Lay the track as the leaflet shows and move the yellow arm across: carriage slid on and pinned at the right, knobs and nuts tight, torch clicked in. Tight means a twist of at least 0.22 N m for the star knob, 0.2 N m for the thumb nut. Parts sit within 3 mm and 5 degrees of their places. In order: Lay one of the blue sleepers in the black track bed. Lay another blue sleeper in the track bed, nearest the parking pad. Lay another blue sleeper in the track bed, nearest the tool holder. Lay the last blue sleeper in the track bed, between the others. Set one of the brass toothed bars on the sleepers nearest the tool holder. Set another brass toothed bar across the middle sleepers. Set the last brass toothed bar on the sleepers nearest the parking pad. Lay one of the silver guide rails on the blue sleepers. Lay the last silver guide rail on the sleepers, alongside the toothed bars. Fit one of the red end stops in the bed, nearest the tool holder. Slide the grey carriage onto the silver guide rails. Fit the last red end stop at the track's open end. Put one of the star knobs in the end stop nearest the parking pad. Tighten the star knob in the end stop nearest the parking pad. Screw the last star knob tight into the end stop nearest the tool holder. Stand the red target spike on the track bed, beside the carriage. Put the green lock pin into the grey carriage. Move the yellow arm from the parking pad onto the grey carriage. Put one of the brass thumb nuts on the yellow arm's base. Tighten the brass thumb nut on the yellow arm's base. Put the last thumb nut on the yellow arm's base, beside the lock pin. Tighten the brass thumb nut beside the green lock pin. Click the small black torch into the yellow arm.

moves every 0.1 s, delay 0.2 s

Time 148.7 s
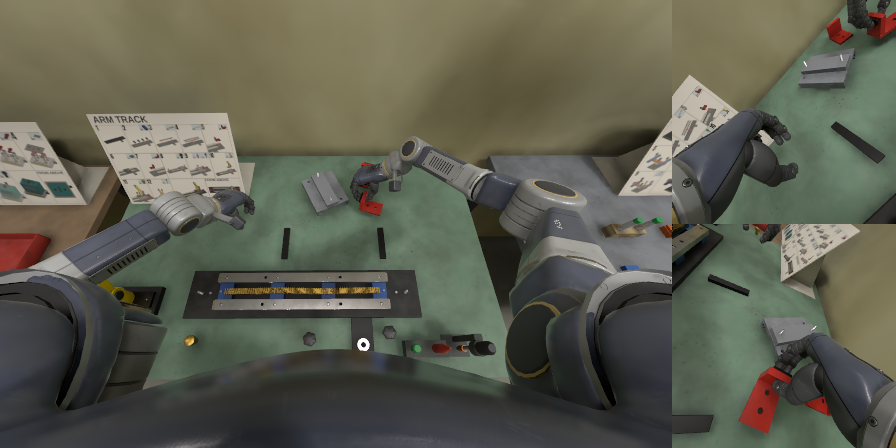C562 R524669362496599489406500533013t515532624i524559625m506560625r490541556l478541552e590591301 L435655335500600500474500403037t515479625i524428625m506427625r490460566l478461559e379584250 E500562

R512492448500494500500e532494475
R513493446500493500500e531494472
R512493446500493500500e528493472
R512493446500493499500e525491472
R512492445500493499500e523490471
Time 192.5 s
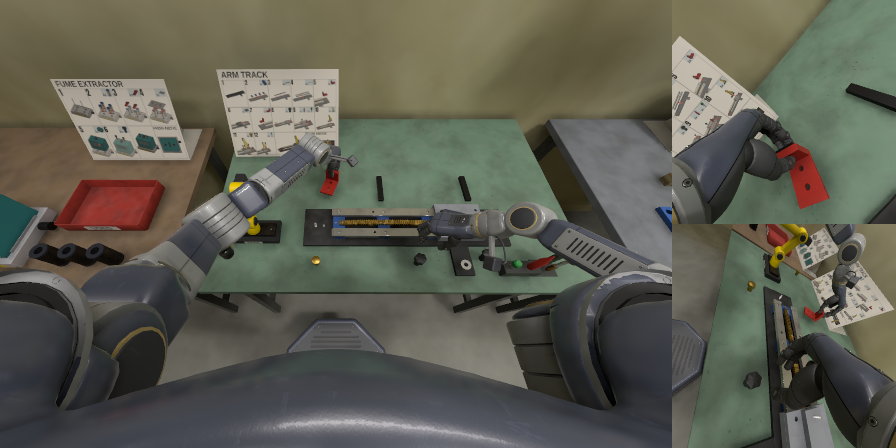C562 R569655315500600500413500550032t515523625i524570626m507570625r490540566l479539560e627572242 L499669391500600500470500405013t515468625i524441626m507440626r490457556l478458551e444604303 E500562

L499480496500514500500
L498481488500517500500
L498489479500518500500t504478492m499509496
L498495473499519500500
L498497471499519500500
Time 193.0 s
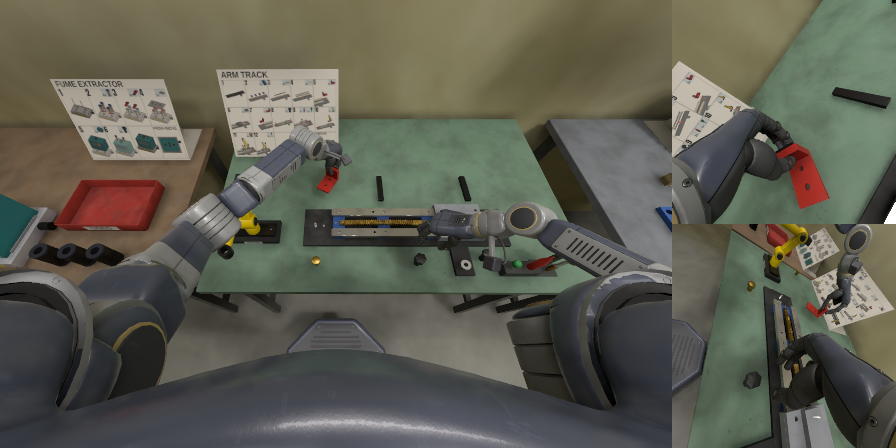C562 R569655315500600500413500550032t515523625i524570626m507570625r490540566l479539560e627572242 L499663387500600501451500413013t515468625i524441626m507440626r490457556l478458551e439604303 E500562

L498497471499519499500
L498498471499519500500e486505490
L498497471500518500500e487503491
L498497471499518500500e489504491
L498498471499519500500e491504492
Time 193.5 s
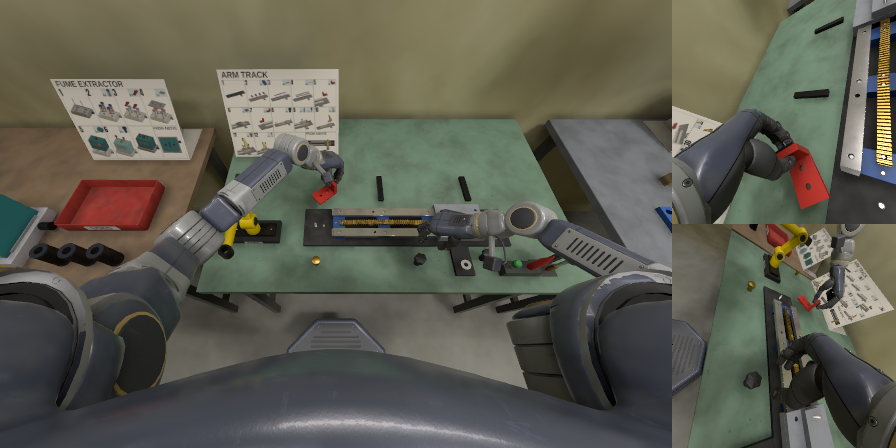C562 R569655315500600500413500550032t515523625i524570626m507570625r490540566l479539560e627573243 L498661372500600500423500436013t516468625i524441626m506440626r490457556l478458551e430609296 E500562

L498498470499519500500e492504492
L498497471499518500500e492503493
L498498471499518500500e493502494
L498498471499519500500
L498498472500518500500
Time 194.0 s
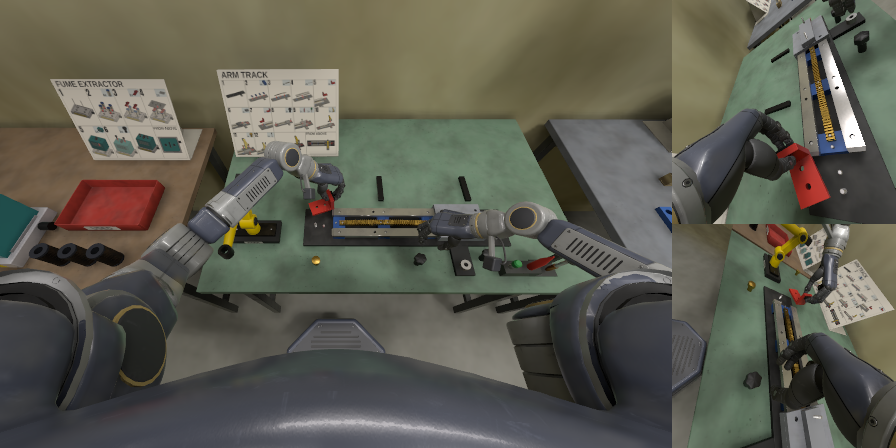C562 R569655315500600500413500550032t515523625i524570626m507570625r490540566l479539560e627572243 L498660357500600500406500466013t516468625i524441626m506440626r490457556l478458551e425612291 E500562

L498502475500516500500
L499507479499513500500
L499512488499508500500
L499514495
L499509498
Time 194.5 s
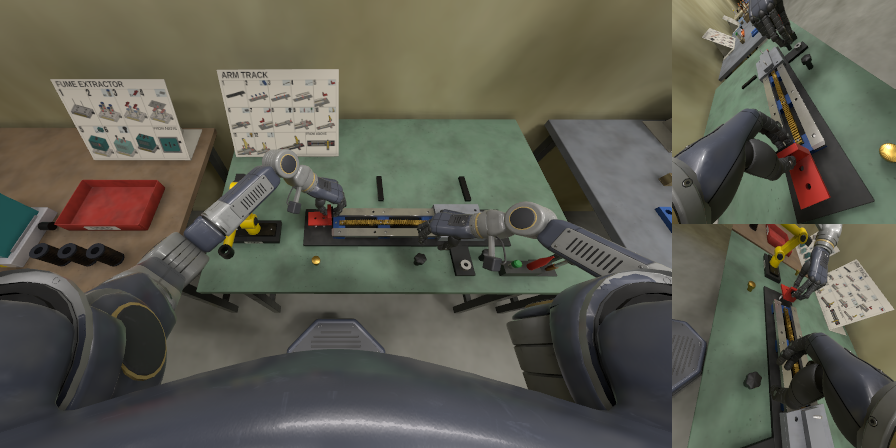C562 R569655315500600500413500550032t515523625i524570626m507570625r490540566l479539560e627573243 L497662344500600500400500494013t516468625i524441626m506440626r490457556l478458551e423614287 E500562

hold
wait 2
Li498510497r500502501
hold
Lr500502501
Li498511496r500502501
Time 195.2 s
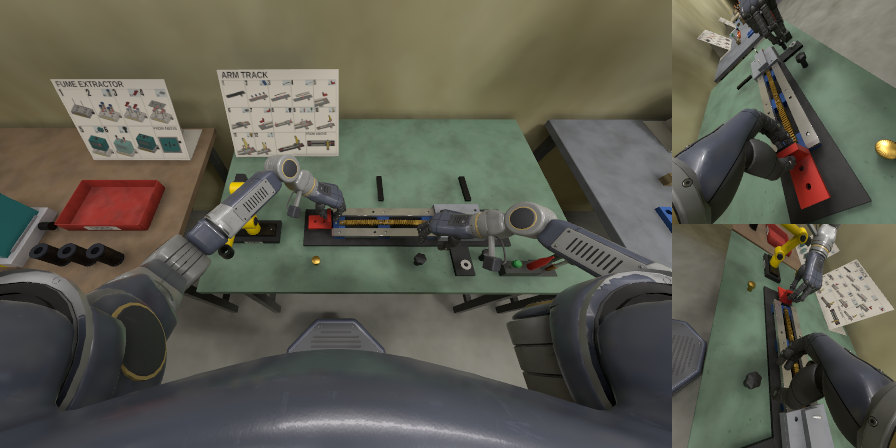C562 R569655315500600500413500550032t515523625i524570626m507570625r490540566l479539560e627573243 L497666343500600499400500497013t516468625i524441626m506440626r490457556l478458551e423615286 E500562

Lt502479492
Lr500502501
hold
hold
hold
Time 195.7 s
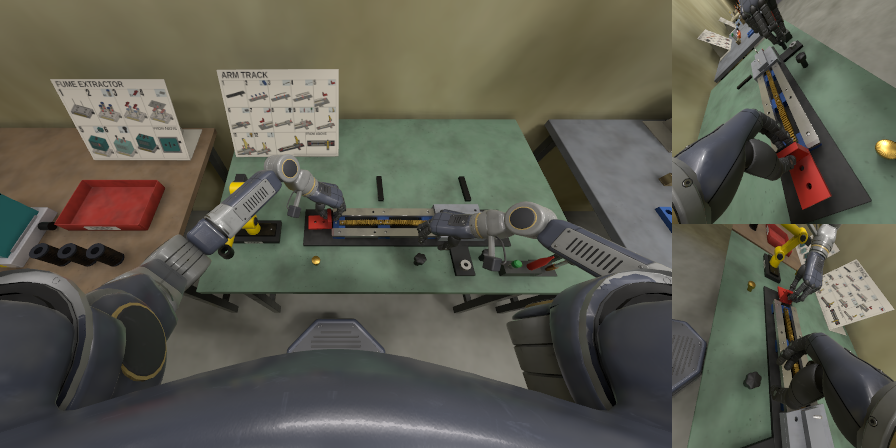C562 R569655315500600500413500550032t515523625i524570626m507570625r490540566l479539560e627573243 L497666343500600499400500497013t516468624i524440626m506440626r490461557l478458551e423615286 E500562

L499501500500502500500
L499502500500504500500
L499503500499504499500
L499504500499503499500
L499503499
L499503499
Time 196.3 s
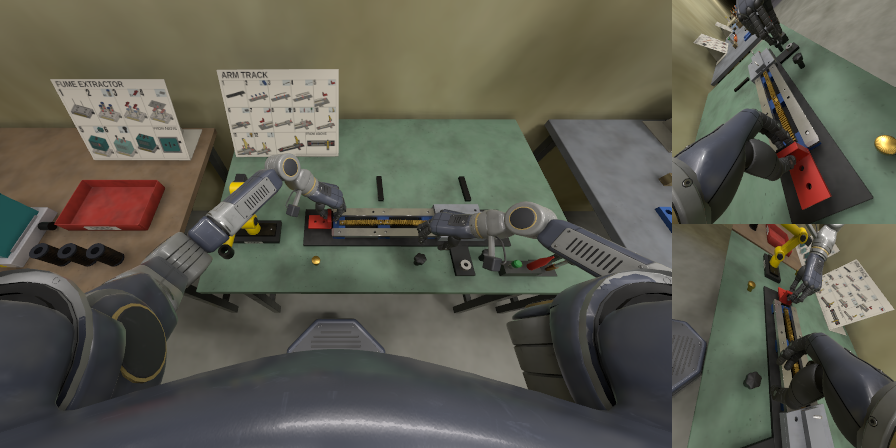C562 R569655315500600500413500550032t515523625i524570626m507570625r490540566l479539560e627573243 L497667344500600499400500500013t516468624i524440626m506440626r490461558l478458551e424614287 E500562

L499502499
hold
hold
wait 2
L499504498
L499508498
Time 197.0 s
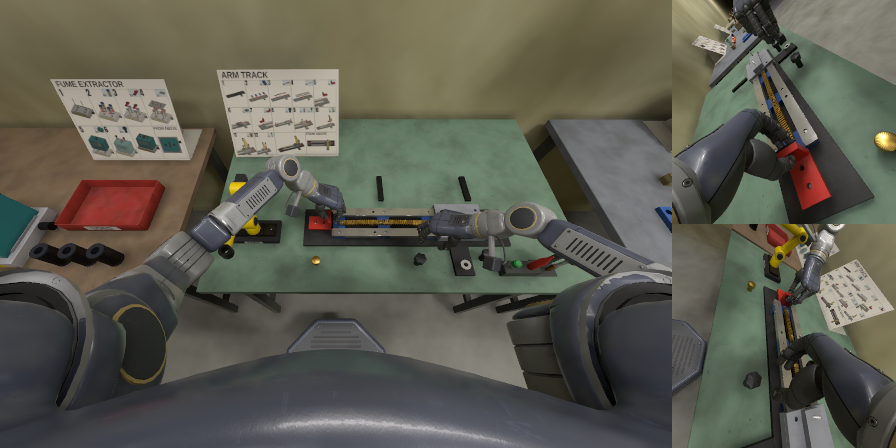C562 R569655315500600500413500550032t515523625i524570626m507570625r490540566l479539560e627573243 L497669344501600498400501502013t516468624i524440626m506440626r490461558l478458551e425614287 E500562

L499509499
L499508499
L498505499
L498501499501500500500
hold
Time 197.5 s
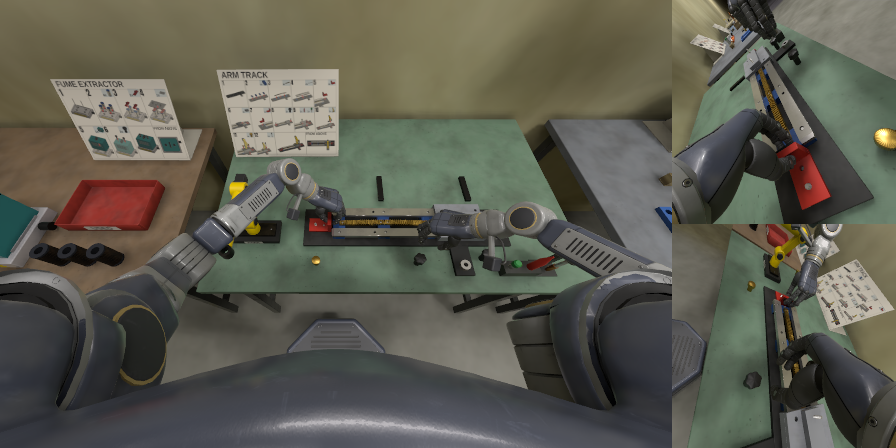C562 R569655315500600500413500550032t515523625i524570626m507570625r490540566l479539560e627573243 L497673344501600498400501502013t516468624i524440626m506440626r490461558l478458551e426615287 E500562

hold
hold
Rt500492500i499508500m500508500 L499500499t501489497i499506498m500505498
Rt500489500i499511500m500511500 Lt499500500i500501500m500501500
Lt500502500i500498500m500498500
Ri500505500 Lt500502500i500497500m500497500
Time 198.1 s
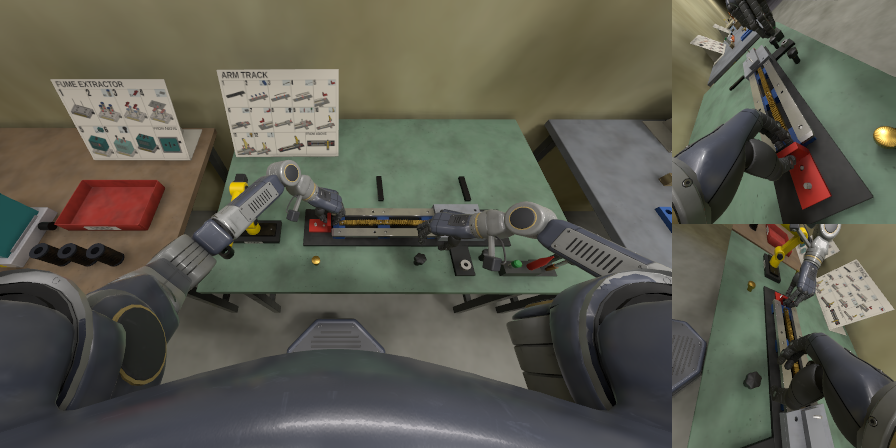C562 R569655315500600500413500550039t515520625i524574626m507574625r490540566l479539560e627573243 L497674344501600499400501502013t516468625i524440626m506440626r490461558l478458551e426616286 E500562

Lt500503500i500496500m500496500
Lt500507500i499491500m500493500r500500502l500501501
Lt499507500i499492499m500492500r500499505l500501504
L500499499t499505500l500501503
Li500498499r500500503l501501505
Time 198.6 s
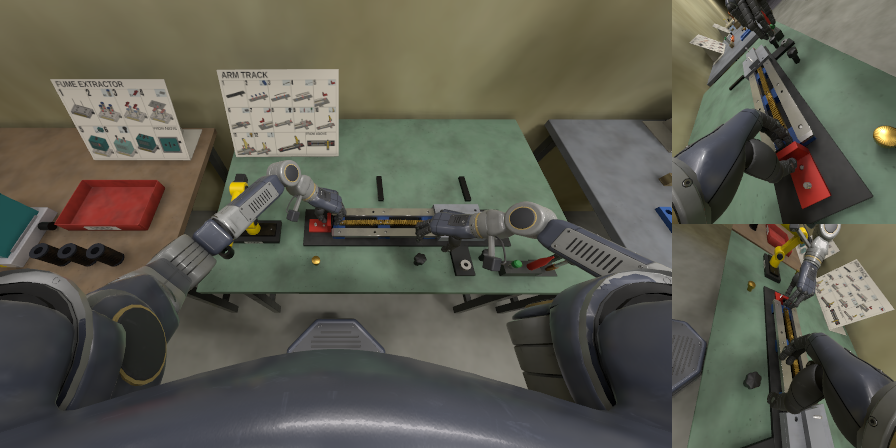C562 R569655315500600500413500550054t515512625i523581626m507581625r490540566l479539560e627573243 L497674344500600499400501502026t516474625i524433626m506434626r490461559l478459552e426616286 E500562

Lr500500502l500500503
R498502497500496500500 L499492499r500500502
R496508493500489500500 L498480499m500501500l500500502e493494504
R495514491500485500500 L493467499500499500500i500501500r500500502e488492503
R495519491500485500500 L486457498500497500500r500499502e484493500
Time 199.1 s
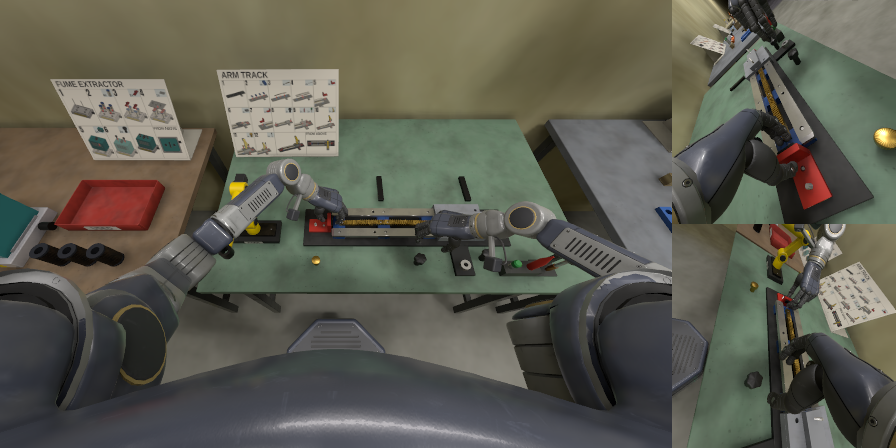C562 R568656314500600500411500546054t515512625i523581626m507581625r490540566l479539560e627573243 L497671344501600499400501502034t515477625i524429625m506429626r490461564l478460557e425615287 E500562

R496521493500488500500 L479452497500495500500e481493497
R498521496 L475451497500494500500l501501501e481492497
R499516498 L473452497500494500500e482490498
R499507499 L472453497500494500500e482489499
L469456497500494500500e481488498
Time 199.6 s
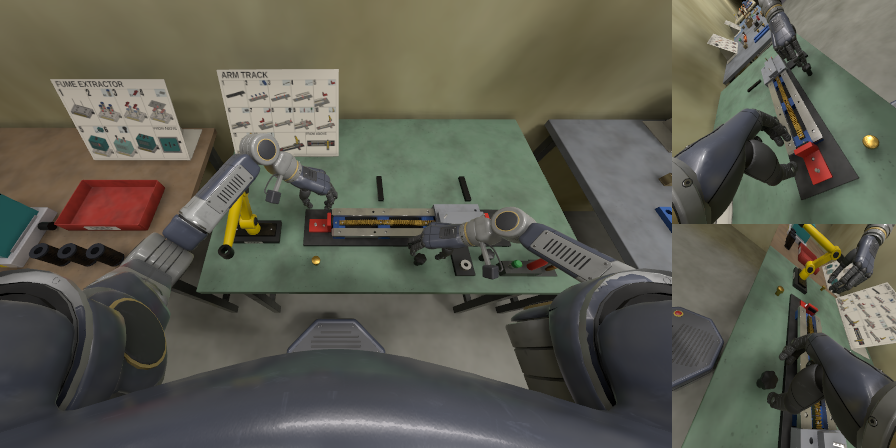C562 R567666311500600500404500527054t515512625i523581626m507581625r490540566l479539560e625581246 L489649343501600500400501495033t515477625i524430625m506430626r490460566l478460559e416612285 E500562

R499500499 L463460496499494500500
L457467495499494500500
L452475495500494501500
L448484495500494501500
L446492495499494500500
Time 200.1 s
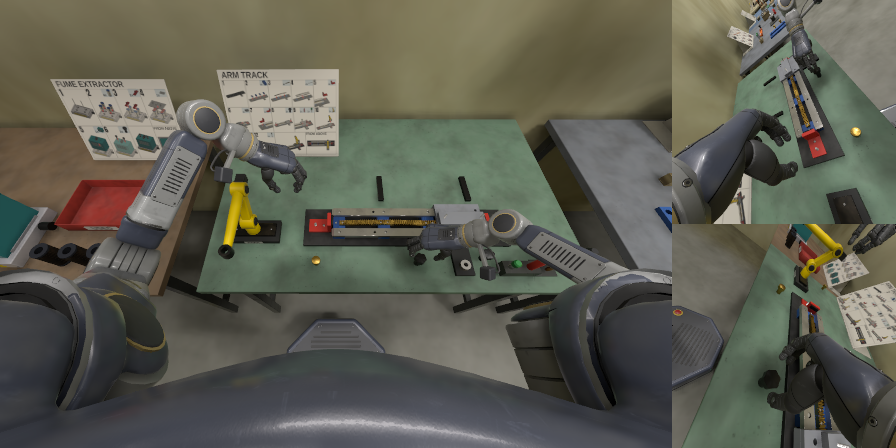C562 R567668311500600500404500527054t515512625i523581626m507581625r490540566l479539560e624582246 L467625341501600500402501482033t515477625i524430625m506430626r490460566l479461559e405607282 E500562

L445497495499494500500e484497478
L446499495500494500500e485496479
L446501495500494501500e488497480
L446505494500494501500e490498482
L448511494500494501500e492499482
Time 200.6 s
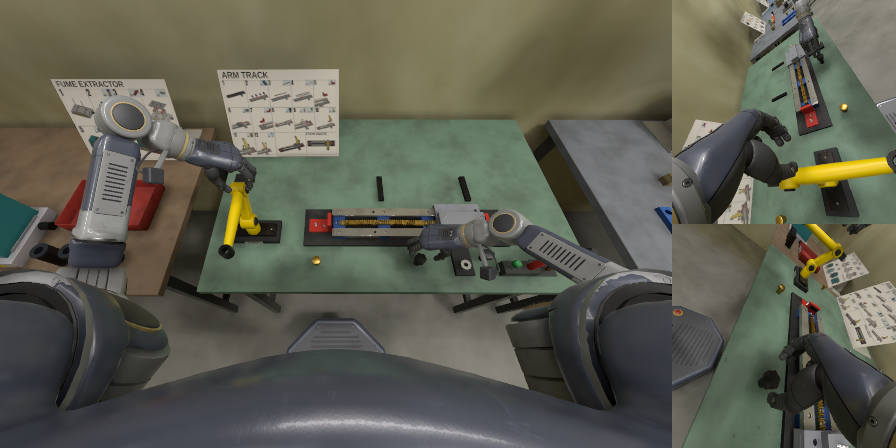C562 R567668311500600500404500527054t515512625i523581626m507581625r490540566l479539560e625582246 L438622339501600500404501471033t515477625i524430625m506430626r490460566l479461559e397605270 E500562

L450519495500494500500
L455528496500494500500
L461536496500494501500
L465540496500494501500
L468542496500494501500
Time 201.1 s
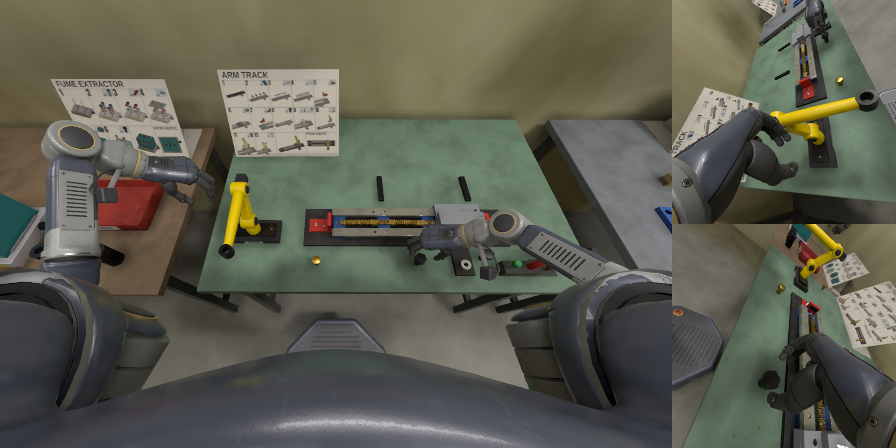C562 R567668311500600500404500527054t515512625i523581626m507581625r490540566l479539560e625582246 L413631337501600500408501461033t515477625i524430625m506430626r490460566l479461559e394606260 E500562

L472539497500494501500e503504493
L477533497500495501500
L485521497
L494508498
L499501499
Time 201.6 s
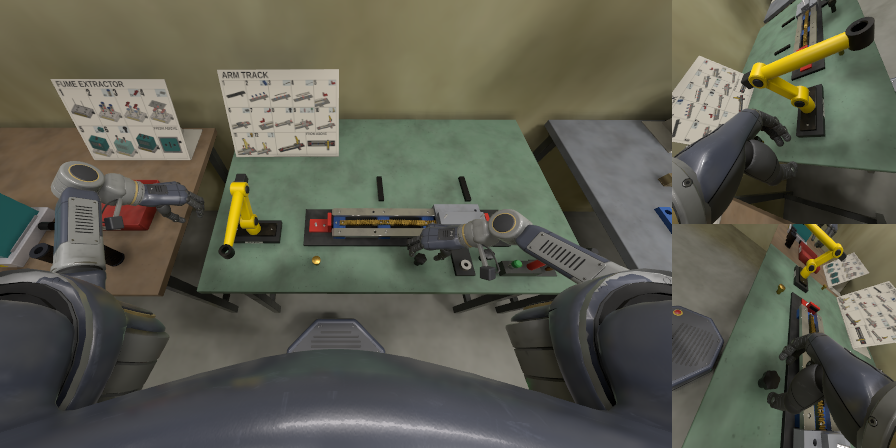C562 R567668311500600500404500527054t515512625i523581626m507581625r490540566l479539560e625582246 L396653336500600499413500451033t515477625i523430625m506430626r490460566l479461559e396610255 E500562

hold
hold
hold
hold
R501499500 L502499499
hold
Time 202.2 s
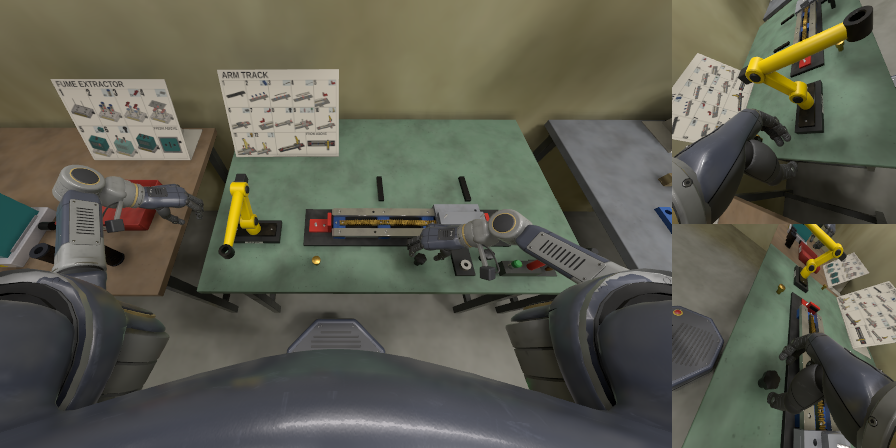C562 R567668311500600500404500527054t515512625i523581626m507581625r490540566l479539560e625582246 L394655336499600500413499451033t515477625i523430625m506430626r490460566l479461559e396610255 E500562

R501500499
hold
hold
R500508499
R500517499500501500500
R500520499 L500499500
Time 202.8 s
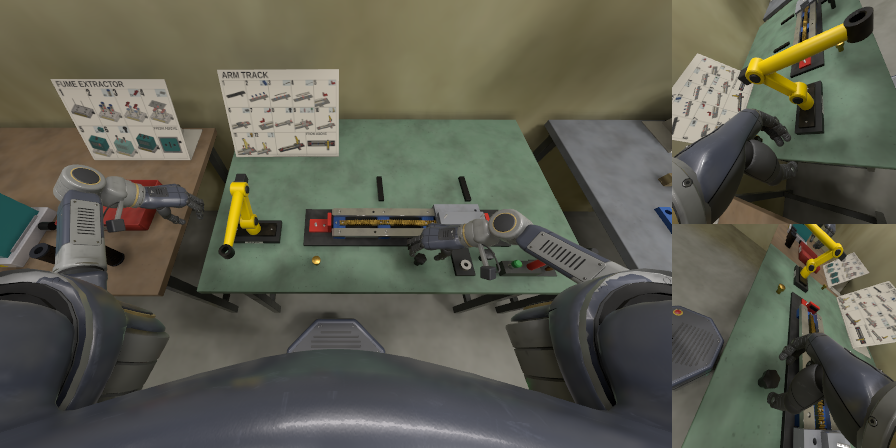C562 R567668312500600500404500527054t515512625i523581626m507581625r490540566l479539560e625583246 L395655336499600500413499451033t515477625i523430625m506430626r490460566l479461559e397610255 E500562

R500518499
R500510499
hold
hold
Rt500506500i500496500m500496500
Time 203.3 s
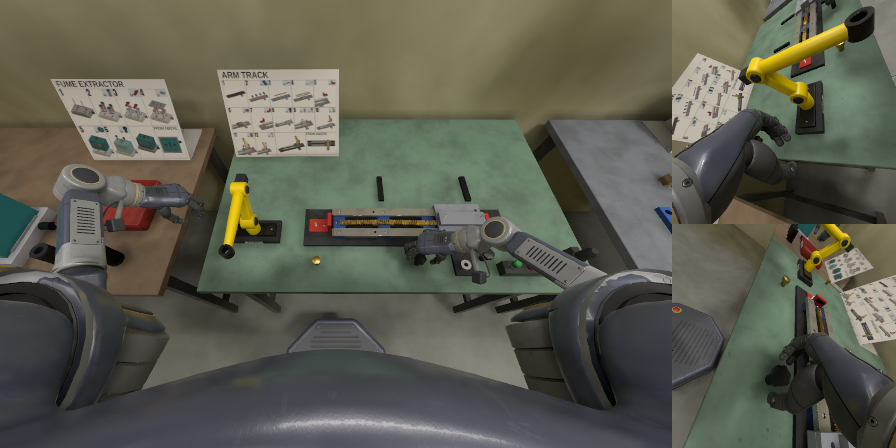C562 R567677312500600500404500528054t515512625i523581626m507581625r490540566l479539560e622589247 L395655336499600500413499451033t515477625i524430625m506430626r490460566l479461559e396610256 E500562

R500500499t500507500i500495500m500495500
Rm500495500
Rt500505500i500494500m500495500
Rt499504500i500494500m500495500
Rt499504500i500494500m500495500
Rt500505500i500494500m500495500
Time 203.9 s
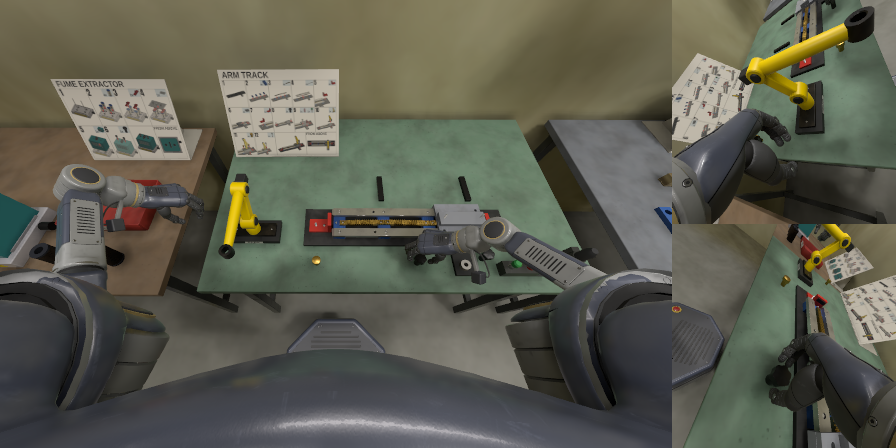C562 R567677312500600500404500528042t516519625i523576626m507575625r490540566l479539560e622589247 L395655336499600500413499451033t515477625i523430625m506430626r490460566l479461559e397610256 E500562

Rt500505500i500494500m500495500
Rt500502500i500494500m500495500
Rt500506498i500497499m500498499
Rt501517496i499493498m499494498r500500498l500500498
Rt503527492i499490497m499491496r500500497
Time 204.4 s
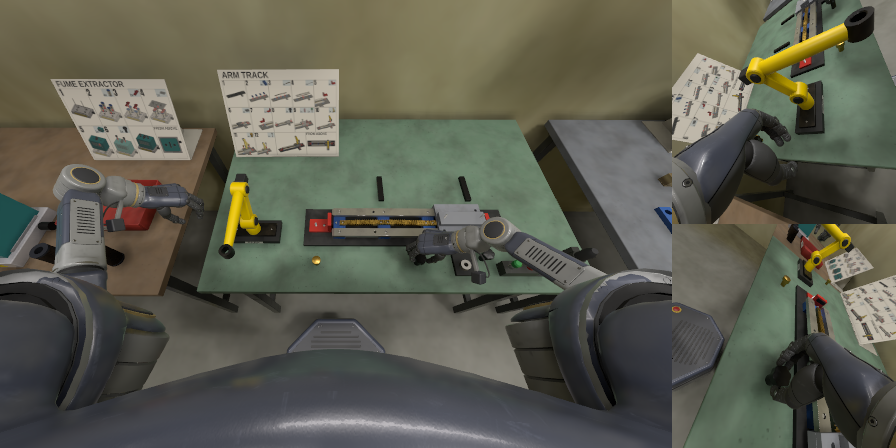C562 R567677312500600500404500528031t515523625i524568626m507569626r490540566l479539560e622589247 L395655336499600500413499451033t515477625i523430625m506430626r490460566l479461559e397610256 E500562

Rt503527491i498488496m499488495l501500497
Rt503527491i498486496m500487495r500500497
R500498499t503526492r500500497l501501497
R500494499
R500489499r500500497l500500498e504491501
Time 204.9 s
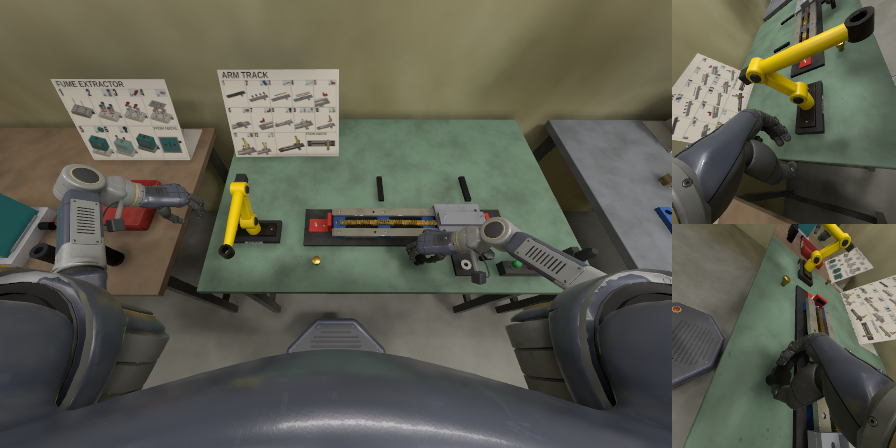C562 R567677312500600500404500528028t515526624i524568625m506569625r491540563l479539557e622589247 L395655336499600500413499451033t515477625i524430625m506430626r490460566l479461559e397610256 E500562

R501483499r500500497l500500498e505488501
R501481499e505488500
R500488499e503493500
R499496499r499501498l500501498e501498501
R500499499
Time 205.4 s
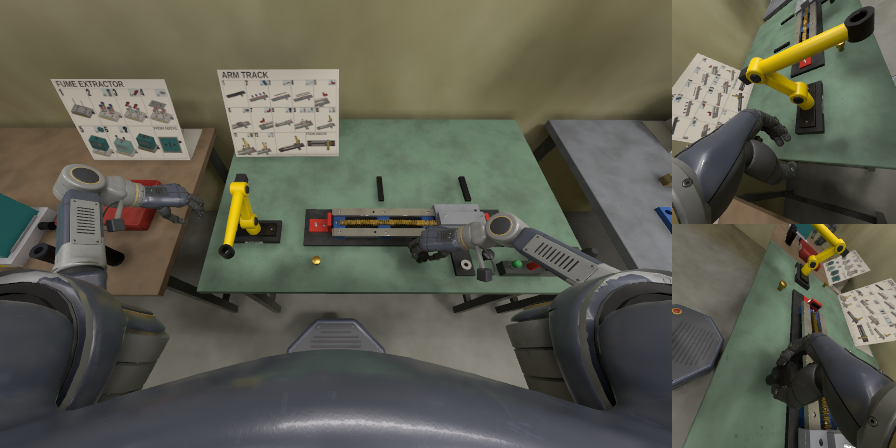C562 R568670312500600500404500528028t515525624i524568625m507569625r491539559l479540553e624584246 L395655336499600500413499451033t515477625i523430625m506430626r490460566l479461559e396610256 E500562

hold
R498499499500501500500
R487496499500505500500r500502499l500501499
R475492498500510500500
R466489498500514500500
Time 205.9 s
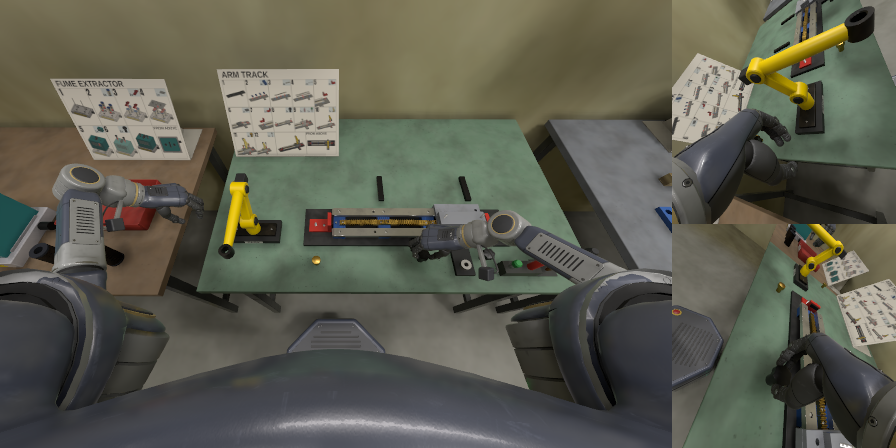C562 R567669311500600500404500529028t515525624i524568625m507569625r490540557l479541551e625583246 L395654336499600500413499451033t515477625i524430625m506430626r490460566l479461559e396610256 E500562

R461488497500516500500e500497512
R458487497500516500500e494515505
R458487497500516501500e487533495
R459488500500517501500
R459489504500519500500
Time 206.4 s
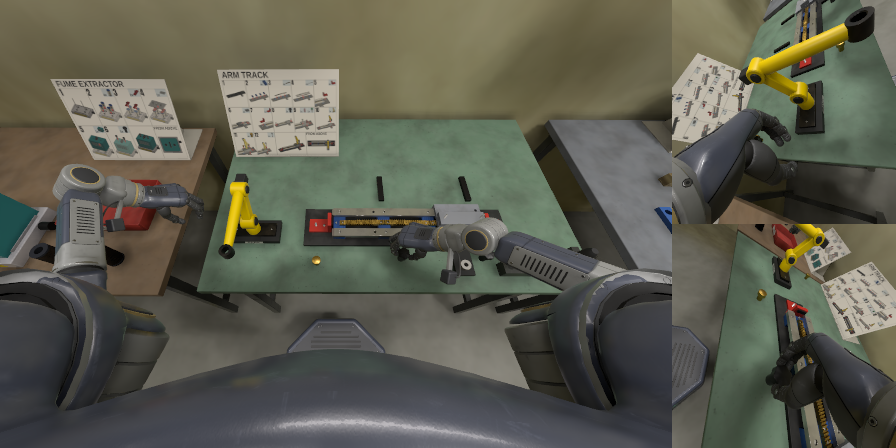C562 R548664311500600499414501552028t515525624i524568625m507569625r490542556l478542551e624583251 L395655336499600500413499451033t515477625i523430625m506430626r490460566l479461559e397610256 E500562

R459490508500519500500
R459492513500519500500e456550508
R460495517500519500500e450545514
R462498521501518499500
R467499520501516500500
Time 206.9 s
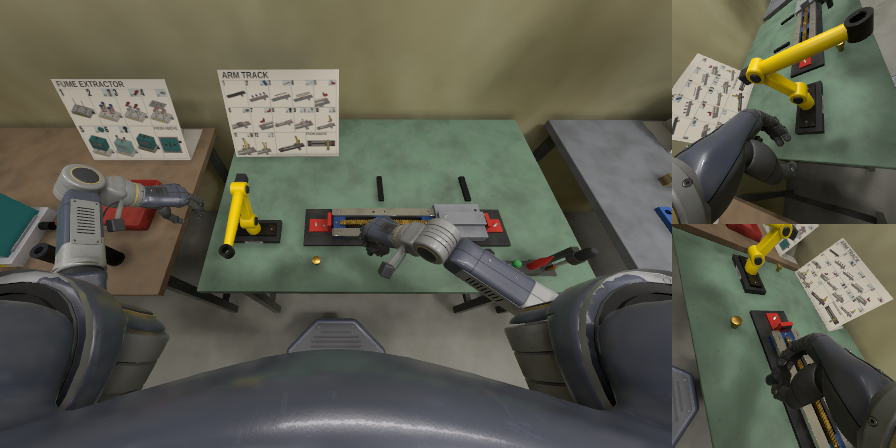C562 R527659314499600499434500575028t515525624i524568625m507569625r490542556l478542551e606611249 L395655336499600500413499451033t515477625i523430625m506430626r490460566l479461559e397610256 E500562

R474500517500513500500
R479501516501511500500 L501499498
R481502514501510500500e461513504
R482503514500510500500e479503519
R482502515500509500500e494495535 L501499499500499500500
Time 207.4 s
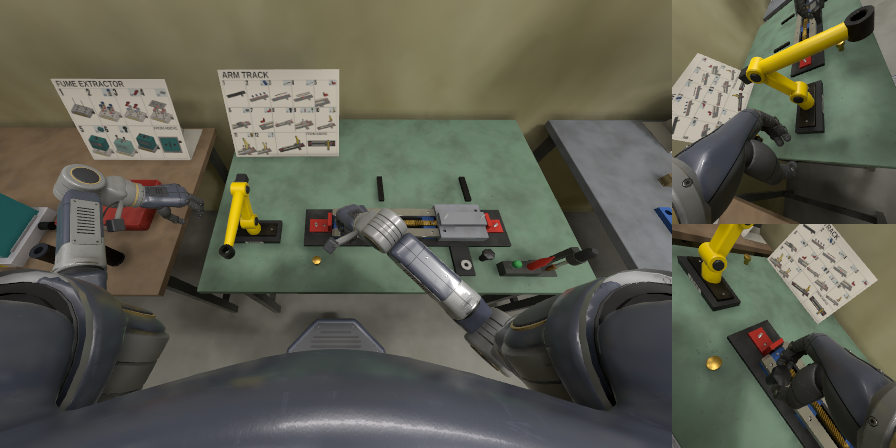C562 R509658324499600498460501591028t515525624i524568625m507569625r490542556l478542551e577629252 L395655336499600500413499451033t515477625i524430625m506430626r490460566l479461559e397610255 E500562

R482500516501509500500e496492539
R479501517501511500500e490490541
R471502522501514500500e480485548
R468503524501515501500e473483547
R472506520500513501500
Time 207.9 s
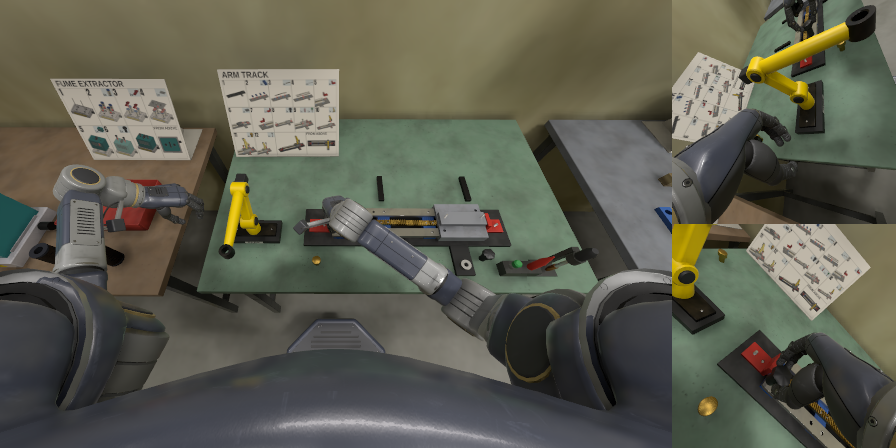C562 R497659334499600498480501598028t515525624i524568625m507569625r490542556l478542551e569627269 L395655336499600499413499450033t515477625i524430625m506430626r490460566l479461559e397610255 E500562

R481510513500509501500t504526491m499487495r500501499
R492513505501504501500
R500512500
R502507498
hold
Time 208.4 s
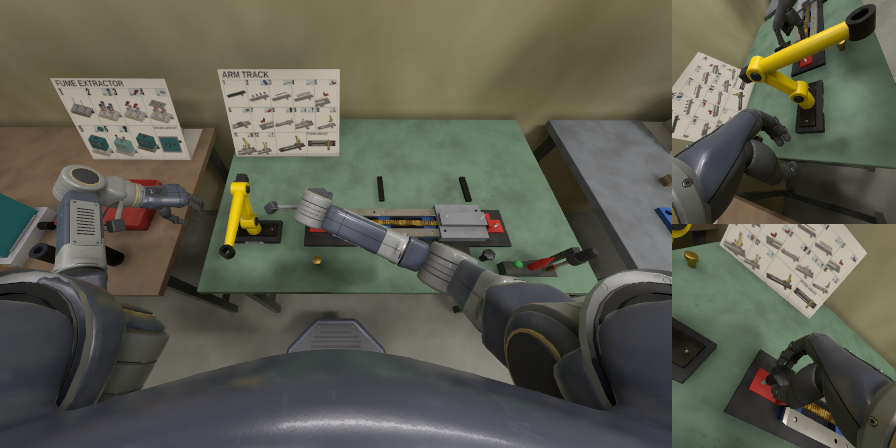C562 R485664344498600499501501600028t515526624i524568625m506569625r490543556l478542551e559620285 L395655336500600499413499450033t515477625i524430625m506430626r490460566l479461559e398610255 E500562

hold
hold
hold
hold
hold
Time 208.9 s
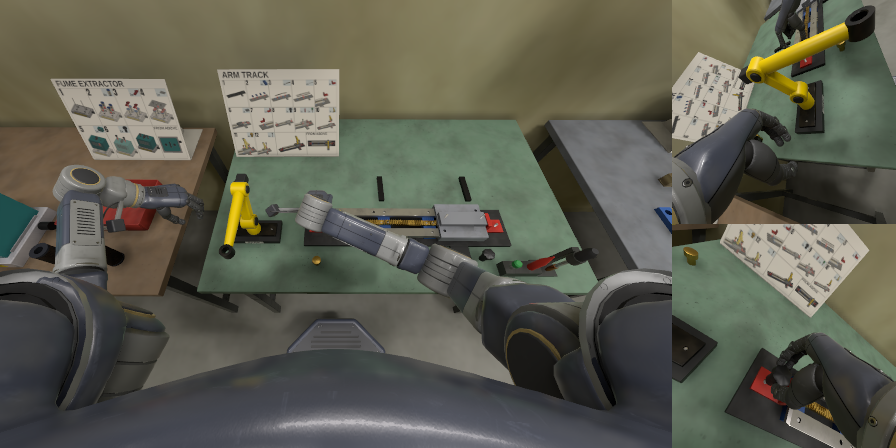C562 R485666344498600499500501600028t515526624i524568626m506569625r490543556l478542550e558621284 L395655336500600499413499450033t515477625i523430625m506430626r490460566l479461559e397610255 E500562

hold
hold
R502500499
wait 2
R501501499
R501502499499500500500
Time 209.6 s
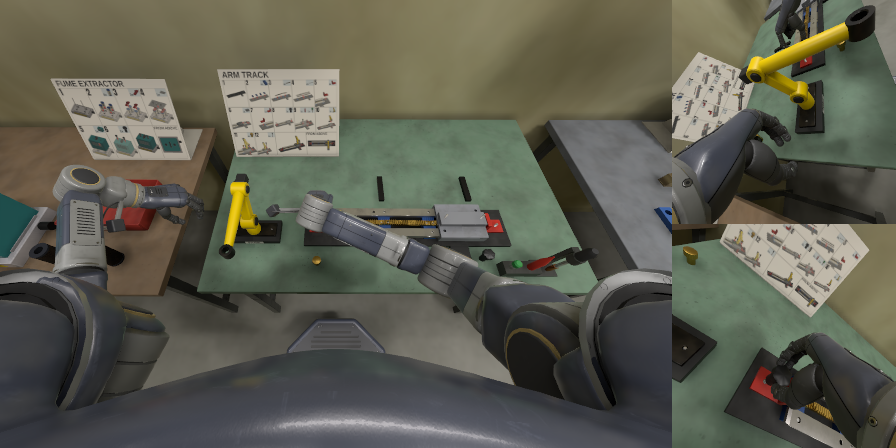C562 R485666344498600499500501600028t515526624i524568626m506569625r490543556l478542550e559621284 L395655336500600499413499450033t515477625i523430625m506430626r490460566l479461559e397610255 E500562

R501504499
R501505499
R501507499
R501508499
R501506499
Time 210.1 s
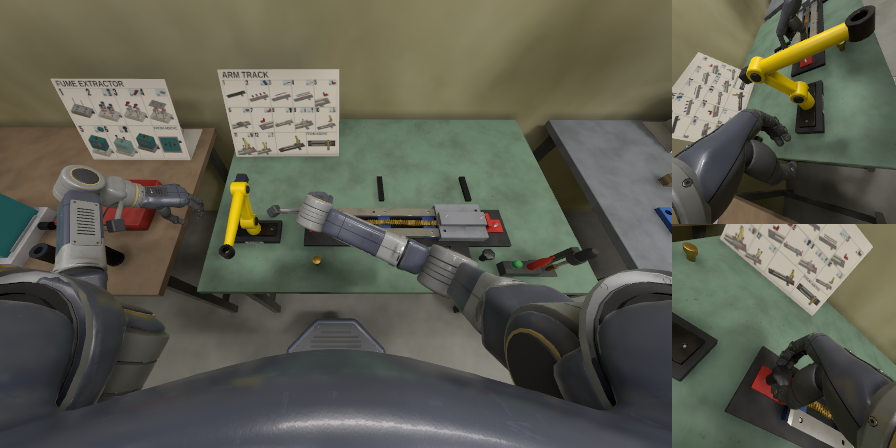C562 R485668344498600498500502600028t515526624i524568626m506569625r490543555l478542550e558621284 L395655336500600499413499450033t515477625i523430625m506430626r490460566l479461559e397610255 E500562

hold
Rt501526492i498485496
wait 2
Rt501514497i499493498m500494498
Rt500501500i500501500m500501500
Rt500499500i500502500m500502500
